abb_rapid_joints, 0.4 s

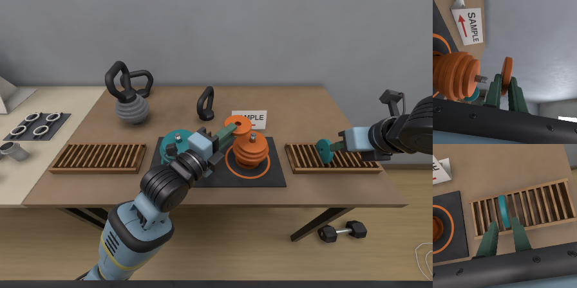R joints 78 69 -44 128 59 -85 51, 500 -335 892, 49 0 -87, 1 -100 1, 24. L joints 43 6 -35 124 13 -39 92, 516 -37 938, 75 -67 0, 0 0 100, 13. Torso joints 355. Base. Head 0 50. Camera 209 0 1252, 64 0 -77, 0 -100 0
T_ROB_R: MoveAbsJ [78.4,68.8,-44.2,128.2,58.7,-84.5,50.5], vmax, fine, tool0;
T_ROB_R: g_MoveTo 24.4;
T_ROB_L: MoveAbsJ [43.0,6.1,-34.6,123.5,13.2,-39.3,92.1], vmax, fine, tool0;
T_ROB_L: g_MoveTo 12.9;
Set_torso [355.2];
Set_base [0.0,0.0,0.0];
Set_head [0.0,49.9];

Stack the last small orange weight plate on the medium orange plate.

T_ROB_R: MoveAbsJ [78.4,68.8,-44.2,128.3,58.6,-84.5,50.8], vmax, fine, tool0;
T_ROB_L: MoveAbsJ [42.5,-0.7,-37.9,118.3,7.3,-37.3,91.1], vmax, fine, tool0;
T_ROB_L: g_MoveTo 0.0;
Set_base [-0.1,0.0,0.0];
